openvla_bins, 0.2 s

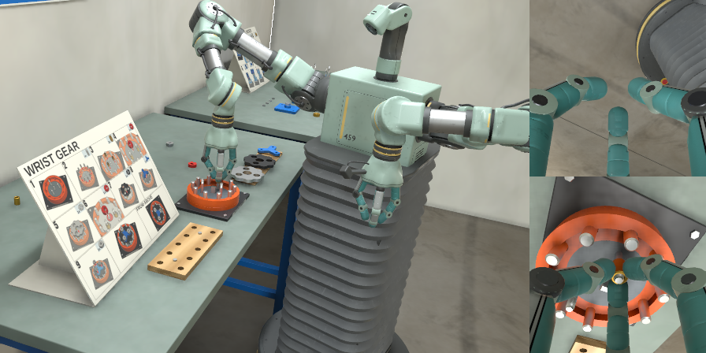R -131 -3 1517, -11 92 39, 91 25 -33, 8, tips 0 -11 146, 11 7 146, -10 6 146. L 245 93 1216, -10 91 39, -74 -34 59, 21, tips 0 18 146, 16 -9 147, -16 -9 147. Base. Camera 676, 11 -91 -39

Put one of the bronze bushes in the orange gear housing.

127 131 130 128 128 128 0 128 128 128 128 128 128 128 128 128 128 128 128 128 128 128 37 128 128 128 128 128 128 128 128 128 128 128 128
